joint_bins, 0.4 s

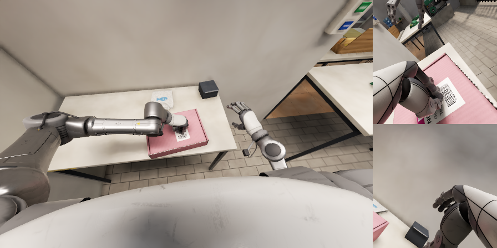R joints -29 23 5 124 -100 17 125, 444 -282 211, 72 19 -66, 64 17 75, 81, tips 11 2 134, 25 99 135, 7 99 135, -12 100 132. L joints 51 40 -85 119 45 -44 13, 451 -22 89, 0 0 -100, -12 99 -1, 0, tips 17 -43 133, 25 -53 135, 7 -53 134, -11 -56 131. Torso joints 840. Base. Camera 120 -9 723, 51 -7 -86, -13 -99 0

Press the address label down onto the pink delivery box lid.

128 128 128 128 128 128 128 199 128 128 128 128 128 128 128 128 128 128 128 128 123 128 128 134 120 124 133 0 128 128 128 128 128 128 128 128 128 128 128 128 128 128 128 128
